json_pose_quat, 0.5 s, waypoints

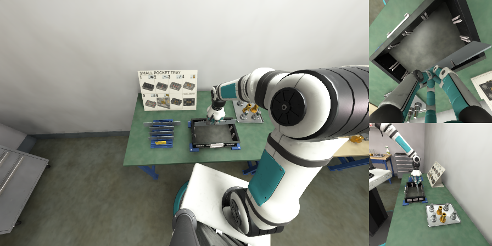R 470 189 138, 3 -7 -100, 92 40 0, 2, tips 0 -2 145, 10 -3 148, 6 11 146, -6 10 146, -10 -3 146. Base. Camera 6 212 799, 50 19 -85, 35 -94 0
{"arm": {"position": [0.470, 0.189, 0.138], "rotation": [0.029, 0.546, 0.837, -0.021], "gripper": 0.002, "thumb": [0.000, -0.002, 0.145], "index": [0.010, -0.003, 0.148], "middle": [0.006, 0.011, 0.146], "ring": [-0.006, 0.010, 0.146], "little": [-0.010, -0.003, 0.146]}, "base": [0.000, 0.000, 0.000]}

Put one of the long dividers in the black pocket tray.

{"arm": {"position": [0.469, 0.192, 0.120], "rotation": [0.030, 0.550, 0.834, -0.024], "gripper": 0.016, "thumb": [0.000, 0.017, 0.131], "index": [-0.021, 0.007, 0.122], "middle": [-0.007, -0.013, 0.127], "ring": [0.007, -0.014, 0.126], "little": [0.019, 0.006, 0.124]}}
